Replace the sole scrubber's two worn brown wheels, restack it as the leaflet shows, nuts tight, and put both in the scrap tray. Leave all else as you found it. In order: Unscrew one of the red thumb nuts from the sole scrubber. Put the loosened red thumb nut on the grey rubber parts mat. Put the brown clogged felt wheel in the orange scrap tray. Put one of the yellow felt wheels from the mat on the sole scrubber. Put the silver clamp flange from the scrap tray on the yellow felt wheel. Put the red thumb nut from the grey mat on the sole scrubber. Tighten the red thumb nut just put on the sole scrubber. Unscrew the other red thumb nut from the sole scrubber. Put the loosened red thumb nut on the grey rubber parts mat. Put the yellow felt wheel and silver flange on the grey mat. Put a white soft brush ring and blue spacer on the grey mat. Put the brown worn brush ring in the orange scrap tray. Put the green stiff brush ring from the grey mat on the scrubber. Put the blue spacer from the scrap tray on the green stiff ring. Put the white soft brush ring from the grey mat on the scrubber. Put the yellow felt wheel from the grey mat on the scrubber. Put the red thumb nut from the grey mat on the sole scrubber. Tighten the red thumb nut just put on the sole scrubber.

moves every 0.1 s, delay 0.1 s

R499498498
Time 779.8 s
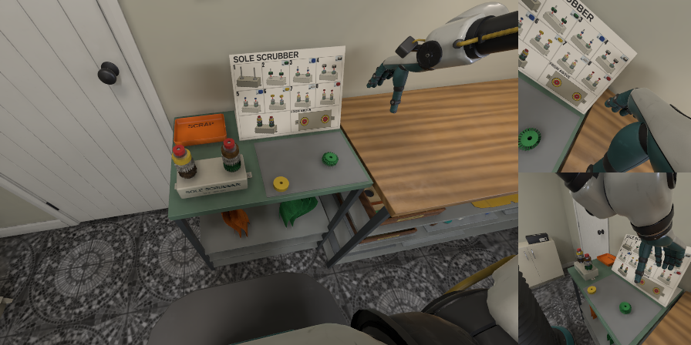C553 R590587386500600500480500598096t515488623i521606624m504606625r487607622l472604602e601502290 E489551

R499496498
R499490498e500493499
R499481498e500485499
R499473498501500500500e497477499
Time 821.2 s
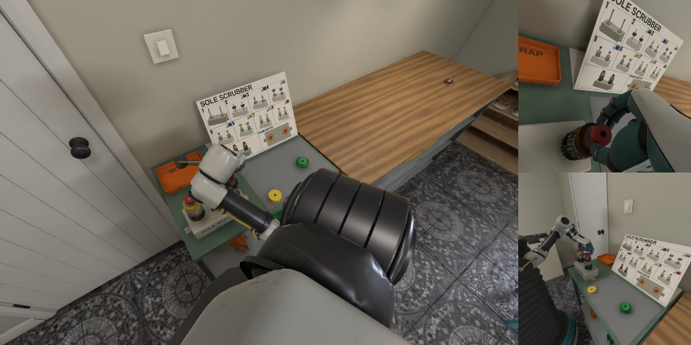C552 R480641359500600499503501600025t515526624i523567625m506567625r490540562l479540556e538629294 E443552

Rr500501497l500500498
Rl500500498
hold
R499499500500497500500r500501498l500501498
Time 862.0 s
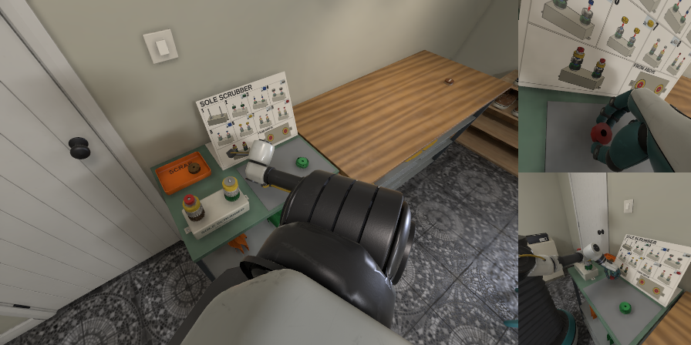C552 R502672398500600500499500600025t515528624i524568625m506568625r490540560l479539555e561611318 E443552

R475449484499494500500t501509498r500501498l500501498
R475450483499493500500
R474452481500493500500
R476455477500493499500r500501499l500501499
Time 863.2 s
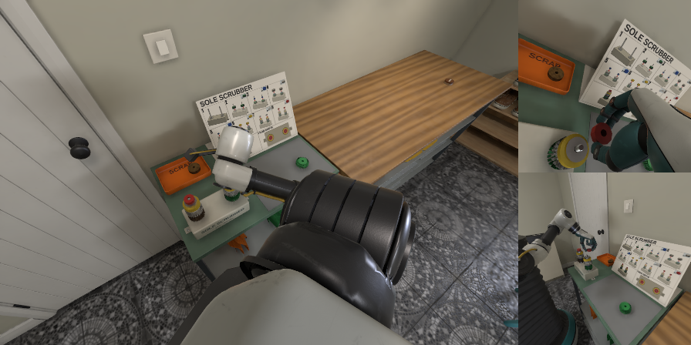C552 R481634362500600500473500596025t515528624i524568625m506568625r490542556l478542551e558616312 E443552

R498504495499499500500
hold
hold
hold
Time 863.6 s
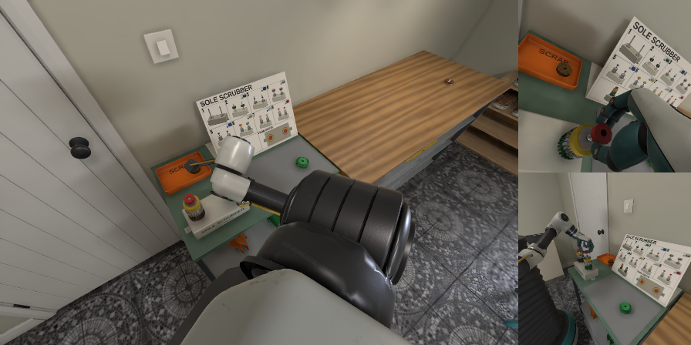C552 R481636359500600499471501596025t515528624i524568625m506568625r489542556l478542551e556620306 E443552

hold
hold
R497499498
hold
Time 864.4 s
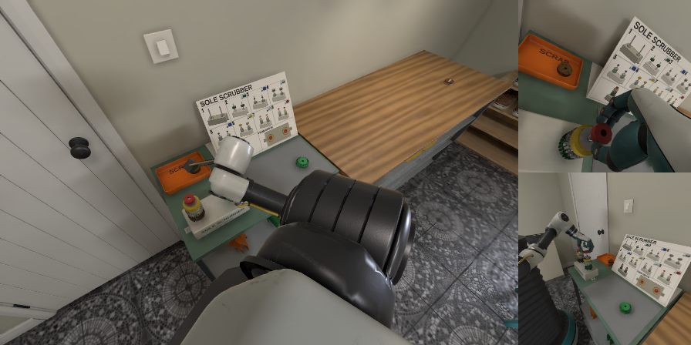C552 R480636359500600499471501596025t515528624i524568625m506568625r489542556l478542551e555621305 E443552

R499505498
R498503499
R498502499
R498502499
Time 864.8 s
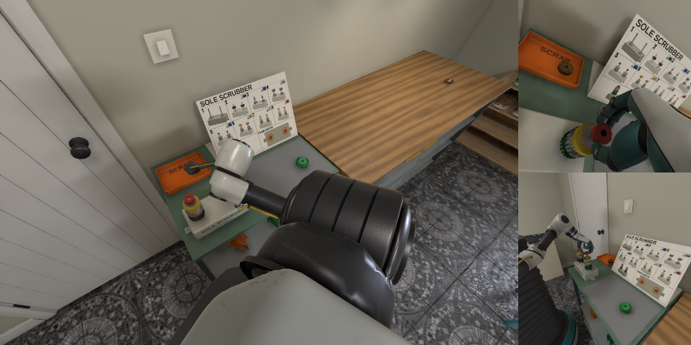C552 R480639358500600499471501596025t515528624i524568625m506568625r489542556l478542551e555622304 E443552

R498503499
R498503499
R498502499
hold
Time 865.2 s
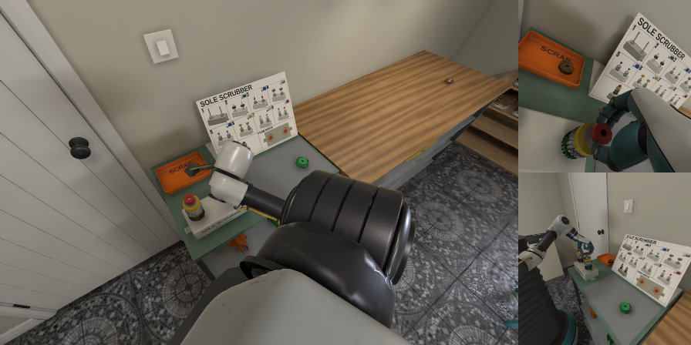C552 R480640358500600499471501596025t515528624i524568625m506568625r489542556l478542551e554622302 E443552

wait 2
R499501499
R498503499501503500500
R498503499501517500500
R498501499500534500500
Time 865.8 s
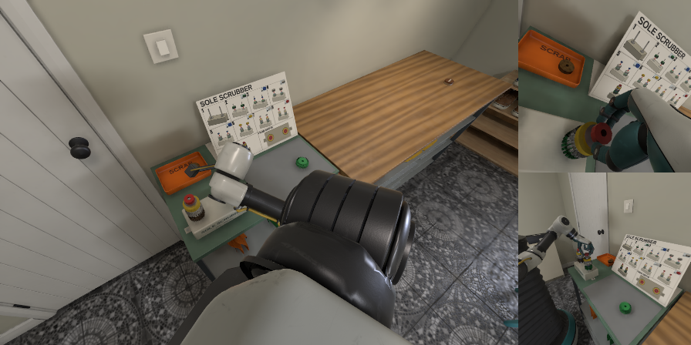C552 R480641358500600500473500596025t515528624i524568625m506568625r489542556l478542551e553623301 E443552

R498500499499543500500
R498500499500544499500
R499500499500533499500
R499500498500519499500t502507499i499496500r500501500
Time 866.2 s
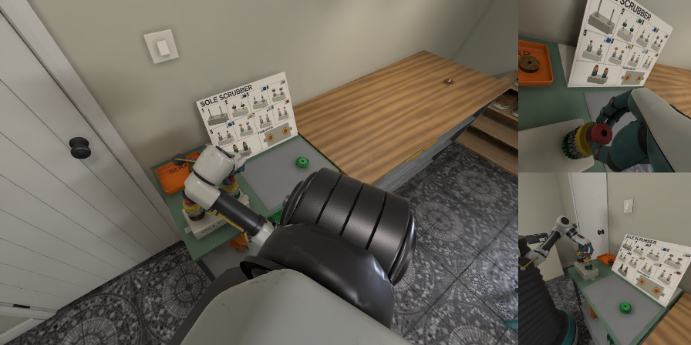C552 R480641359499600500523500597025t514528624i524567625m506568625r489542556l478542551e531631291 E443552

R500499499500508500500t501502500i500499500m500498500
Rt500499500i500501500m500501500r500499500
Rt500497500i500503500m500503500r500499500
R499500498t500495500i500505500m500505500
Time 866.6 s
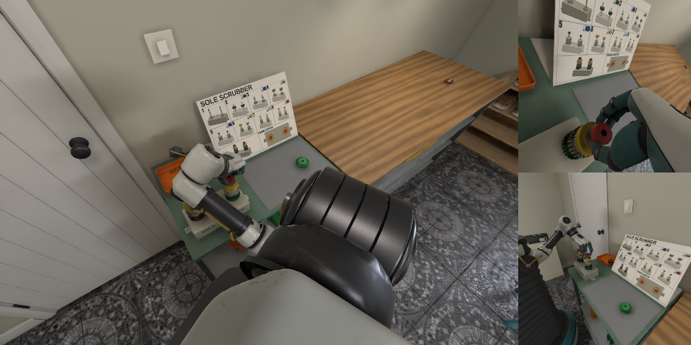C552 R480641359499600500540500592026t514527624i524568625m506569625r490542556l478542551e525631290 E443552

Rt501493500i500506500m500505500r500499504l501498504
Ri500503500m500503500l500499503
Rr500499507l501498506
Rl500499503
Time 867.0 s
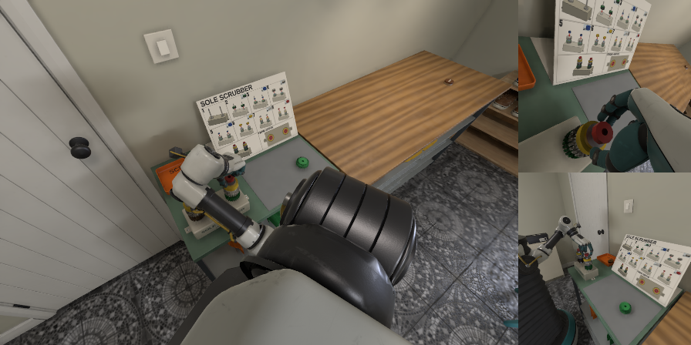C552 R480642359499600500540500592039t514520624i524574625m506574625r490541559l478540553e525631290 E443552

Rr500500504l500500503
Rl500500502
Rr500500502l501499502
Rl501500501
Rl501500501
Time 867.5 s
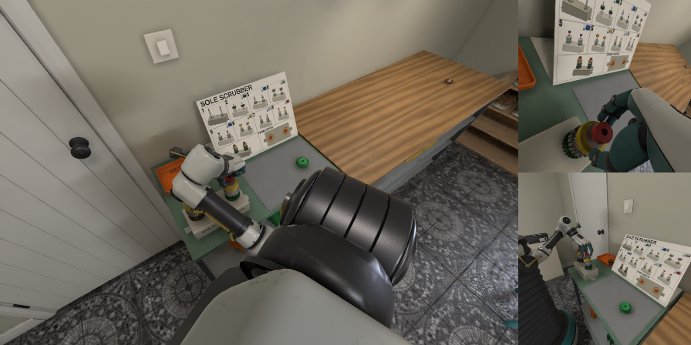C552 R480642359499600500540500592040t514519624i524574625m506575625r490540566l479539559e525631290 E443552

hold
hold
R501499500
hold
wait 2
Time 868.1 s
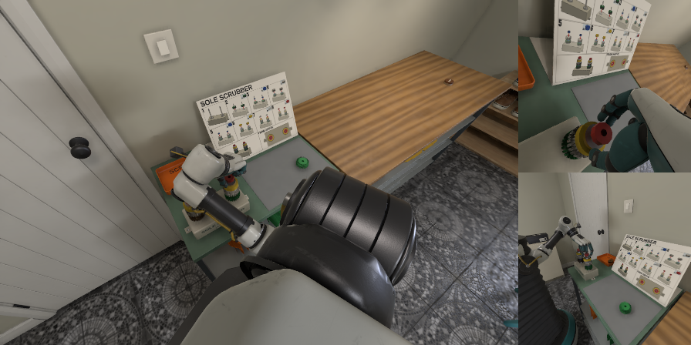C552 R481642359499600500540500592040t514519624i524574625m506575625r490540566l479539559e525631290 E443552

R518497494500494499500t501500500
R532496493500487499500t501505500i499497500m500497500r500500499
R519496509500483500500t501500500i499500500m500499500r501500500
R491497527500483501500t500504500i499498500m500498500r500500499
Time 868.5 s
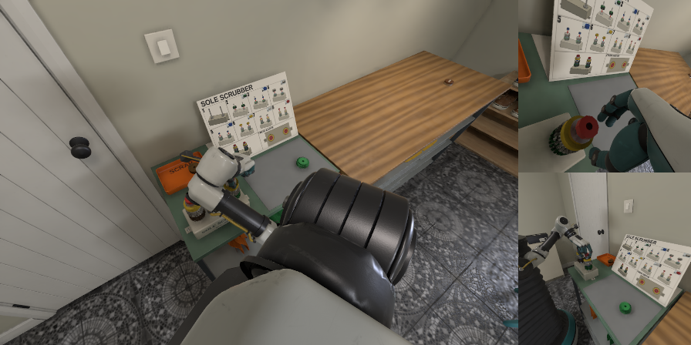C552 R489641358500600500529500596036t515522624i524572625m506573625r490540566l479539559e537630292 E443552

R462498525500486500500t500499500i501500500r500500501
R449500506500490500500i501500500
R453498482500494501500t508505501
R473497468t518515502
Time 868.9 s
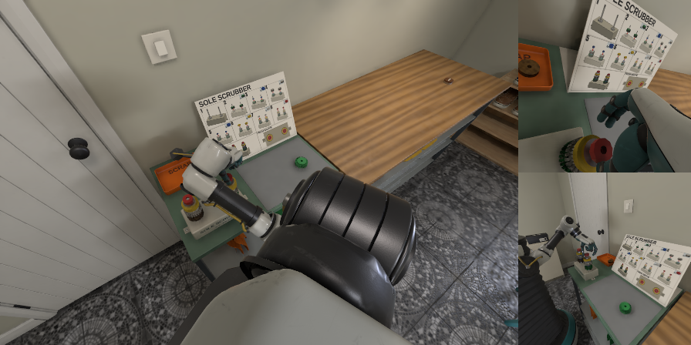C552 R474641364499600499511501599046t506511624i524572625m506572625r490540567l479539559e530629297 E443552

R510499466t506507500
R538500476t502501500r500500499
R547500496t499499500
R549501511
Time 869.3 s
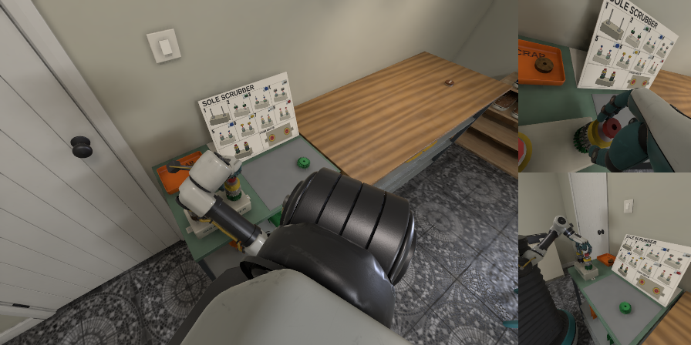C552 R480640354498600501509499600044t516522625i525575626m511588627r490540566l479539559e531632284 E443552

R529500523i497491500m497486498
R499496533i498494499m499497499
R468497528
R449499512i499500500m500501500
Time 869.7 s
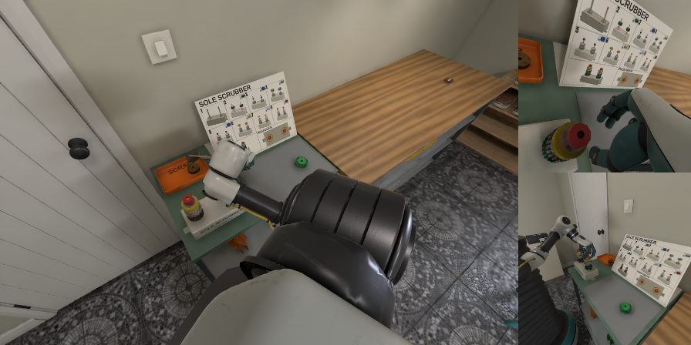C552 R485641364499600499511501599035t515522625i524571625m506571625r490540566l479539559e547625301 E443552

R450499489
R463498471501500501500t515500502
R489497464t528503505
R522501467t512504500
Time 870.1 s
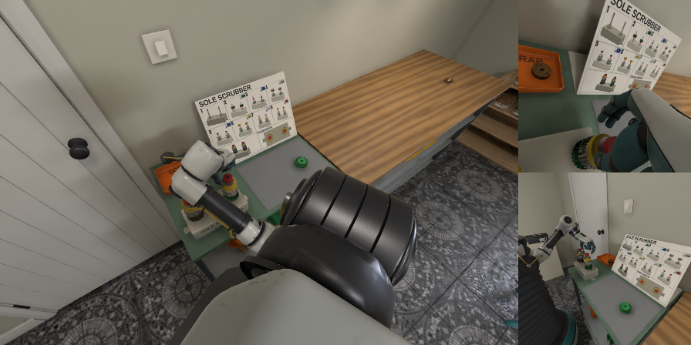C552 R471640359499600499510501599037t509520624i523572626m506572625r490540566l479539559e523631292 E443552

R543501485t505501500
R551502503t501500500
R541502516m496484498
R515500527i497491499m499492499
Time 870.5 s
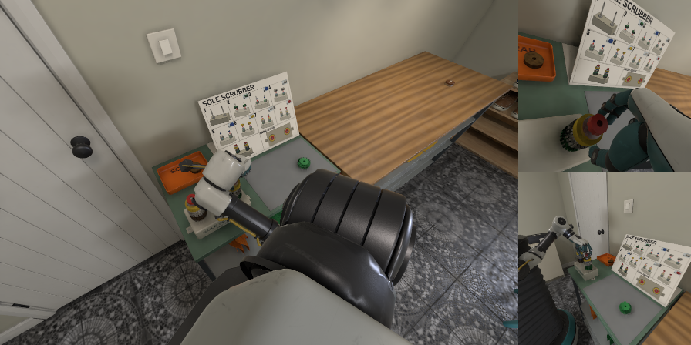C552 R488641356500600500510500599039t516522624i525577626m506575626r490540566l479539559e542630289 E443552

R482498530m500498500
R456499519m500501500
R448499499
R456497477m500501500
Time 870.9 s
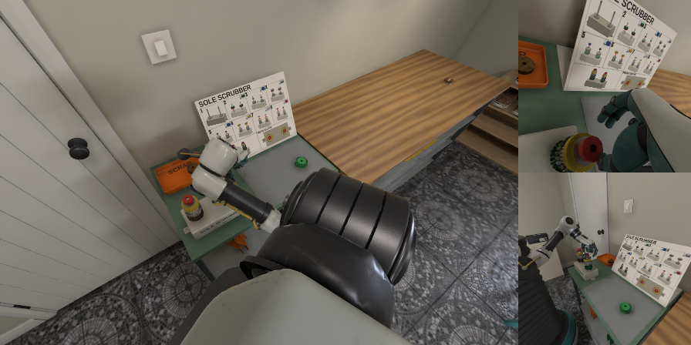C552 R479642365501600499511501599041t496516622i523572625m506572625r490540566l479539559e537628300 E443552

R479496467t520513502i500501500
R515499465t507506500
R539499477t502501500
R547499496t500499500
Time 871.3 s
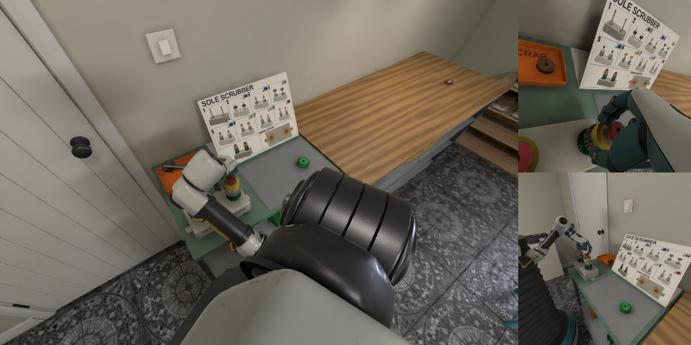C552 R476641354498600500510500600038t516523624i523573625m510579627r490540566l479539559e526632284 E443552

R548500510m495487498
R531500522i497490499m497483497
R501498531i498493499m499496499
R470499528i500498500
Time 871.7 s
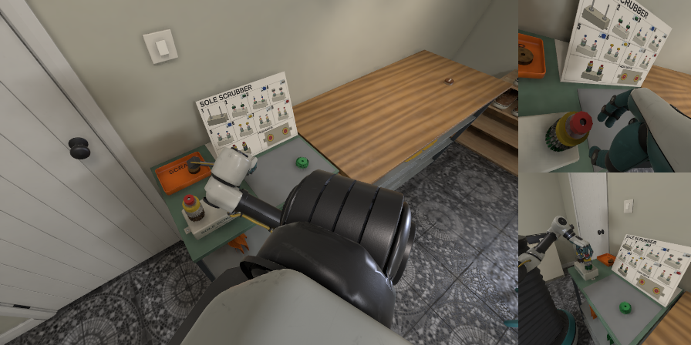C552 R488641360499600500510500599035t516522624i524573625m506571625r490540566l479539559e549626296 E443552

R451500514m500501500
R451499491i500501500
R462498474t514506502
R493498468t513514501m500501501
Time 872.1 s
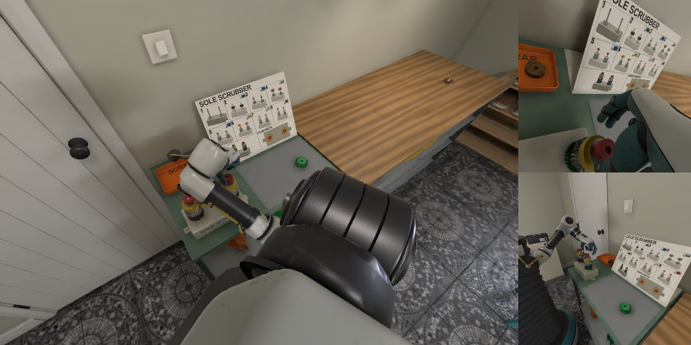C552 R473641362499600499510501599041t510516624i524572625m506572625r490540566l479539559e529630296 E443552

R525498469t504503500
R544498485t502500500
R551500502m498493498
R538501517i498496500
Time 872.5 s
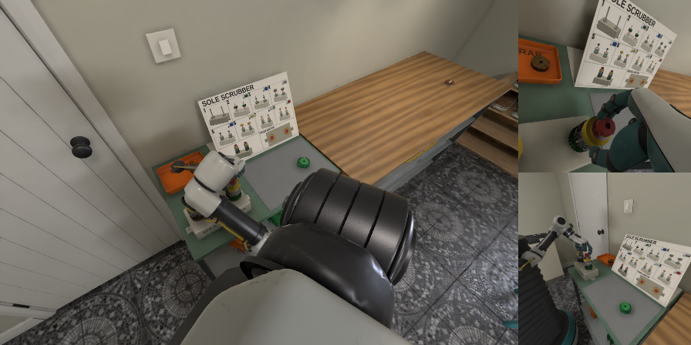C552 R483641355499600501510499600045t515522624i527581626m508582627r490540566l479539559e535631285 E443552

R513499530i497489499m499494498
R480498531i500497500m500499500
R455499520i501500500
R448499497i500501500
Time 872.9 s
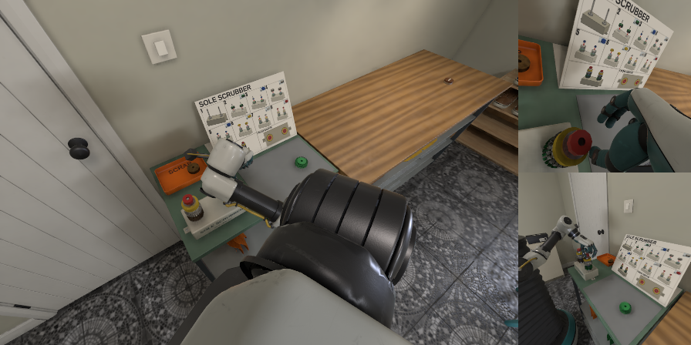C552 R483641365500600499511501599036t511521624i524571625m506572625r490540566l479539559e545625302 E443552

R454498477t512502501i500501500
R478498467t527508504
R512502466t512507500
R540502480t502501500
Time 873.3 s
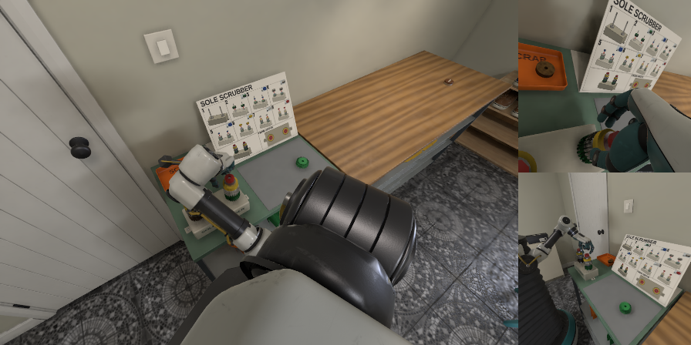C552 R473641357500600500511500599036t515521624i524572625m507572625r490540566l479539559e523631288 E443552

R551501498m499498500
R547501512t498499500m496488498
R524500521i497490499m497489498
R490498526m499498499
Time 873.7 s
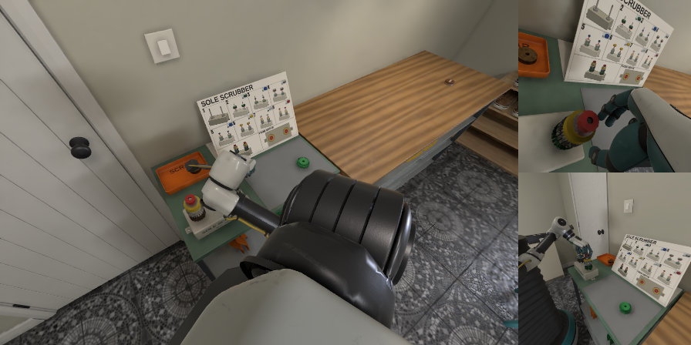C552 R489642357499600500510500599037t516521624i524574625m507573625r490540566l479539559e547628292 E443552

R461499520i500499500m499500500
R450500505
R455499488i500501500
R476498478t511512501
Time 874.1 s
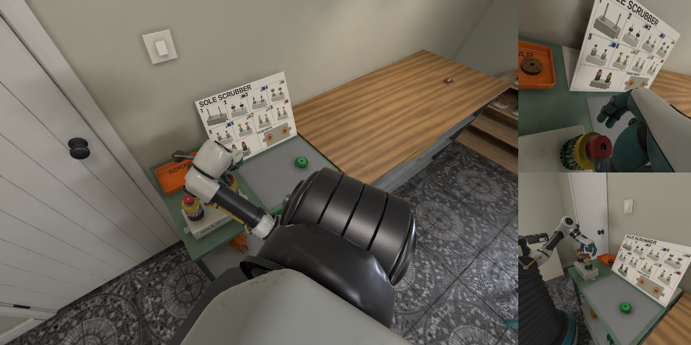C552 R476642363500600499510501599043t508514624i524572625m506572625r490540566l479539559e533629297 E443552

R507499472t504505500
R533498479t501501500
R547498493
R544500507m498490498
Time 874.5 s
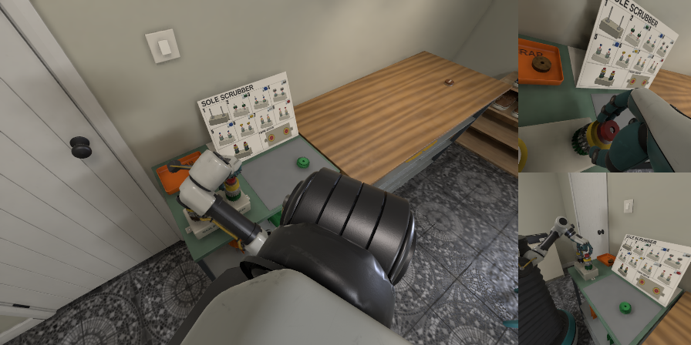C552 R480642355499600500510500599042t515522624i525575625m508583627r490540566l479539559e531632286 E443552

R525499519m499491498
R494497525i499496500m500498500
R467498522i499499500
R454499507m501501501
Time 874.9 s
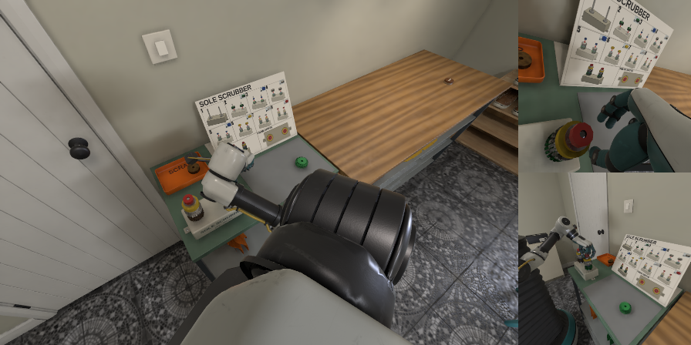C552 R484642363499600500511500599035t515521624i524572625m506571625r490540566l479539559e546626299 E443552

R456498489
R474498478501499501500t513511501m500501500
R504500472500496500500t507507500
R527499479501493500500t502502500
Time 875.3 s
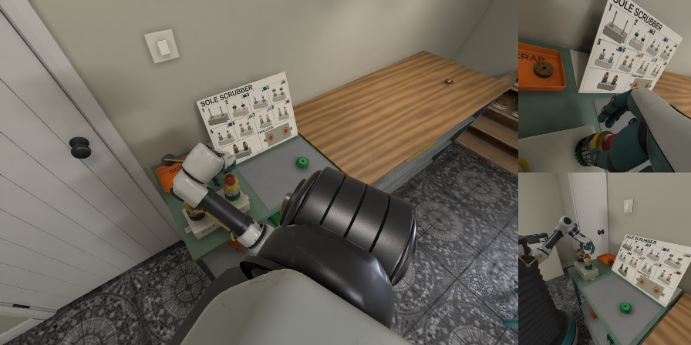C552 R474642359500600499510501600036t514521624i523572625m506572625r490540566l479539559e526631290 E443552

R535498493501491500500t501500500
R537499504500490499500t499499500m498492498
R529499511499488499500i499497500m498489498
R511498521499485500500i499494499m500496499
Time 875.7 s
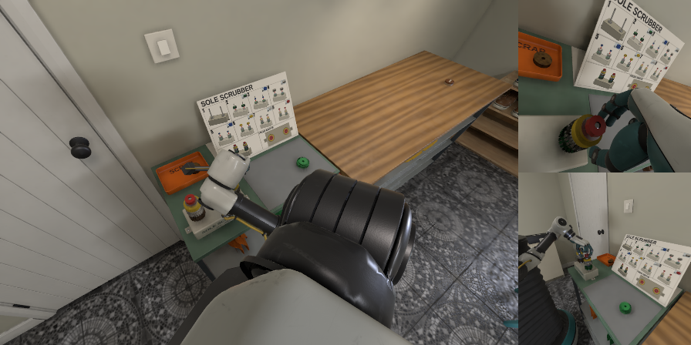C552 R486642357500600500496500600037t515522624i524575626m506573625r490540566l479539559e546628292 E443552

R488498522499484500500i500498500m501500500
R467498513500483500500m500501500
R459499495500483500500i500501500
R465499476500483500500
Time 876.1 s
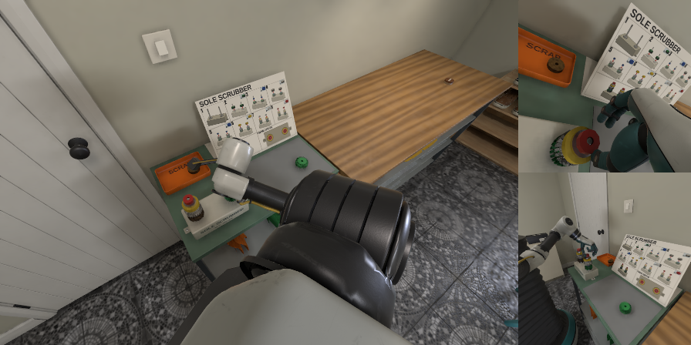C552 R480642363500600499474501596040t506517624i524572625m506572625r490540566l479539559e556620306 E443552

R480498475501485501500t510508500
R499499489501488500500t509508500
R515499504500490500500t503502500
R520499510500491501500t501500500
